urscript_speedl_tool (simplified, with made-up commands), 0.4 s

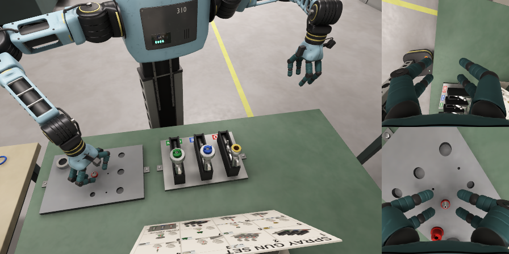R -316 686 362, 18 98 -10, -48 0 -88, 36, tips 19 -26 111, 19 26 111, -19 26 111, -19 -26 111. L 406 499 665, 2 100 -9, 31 -9 -95, 49, tips 19 33 131, 19 -33 131, -19 -33 131, -19 33 131. Base. Camera 715, 1 77 64, 100 -1 0

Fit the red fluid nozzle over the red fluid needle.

right: speedl(in_tool([-0.013, -0.002, 0.046, 0.00, 0.00, 0.00]), a=5)
right: rq_move(199)
right: set_thumb([0.000, 0.018, -0.004])
right: set_index([0.000, -0.017, -0.003])
right: set_middle([0.000, -0.018, -0.003])
right: set_ring([0.000, 0.014, -0.003])
left: speedl(in_tool([0.000, 0.000, 0.000, 0.00, 0.00, 0.00]), a=5)
left: rq_move(142)
left: set_thumb([0.000, 0.000, 0.000])
left: set_index([0.000, 0.000, 0.000])
left: set_middle([0.000, 0.000, 0.000])
left: set_ring([0.000, 0.000, 0.000])
set_base([0.000, 0.000, 0.000])
